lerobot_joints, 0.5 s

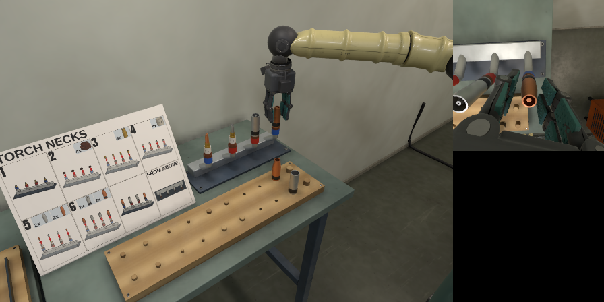R joints 104 34 82 86 102 91 -116, 840 -130 139, 0 0 -100, -23 -97 0, 40. Torso joints 560. Camera 108 443 643, 72 -38 -58, -48 -88 -2
{"j1.pos": 104.3, "j2.pos": 33.7, "j3.pos": 82.5, "j4.pos": 85.5, "j5.pos": 101.6, "j6.pos": 91.4, "j7.pos": -115.6, "grip.pos": 36, "t1.pos": 559.9}

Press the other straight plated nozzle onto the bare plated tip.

{"j1.pos": 105.5, "j2.pos": 33.5, "j3.pos": 82.9, "j4.pos": 85.0, "j5.pos": 102.5, "j6.pos": 92.7, "j7.pos": -115.8, "grip.pos": 37, "t1.pos": 559.9}
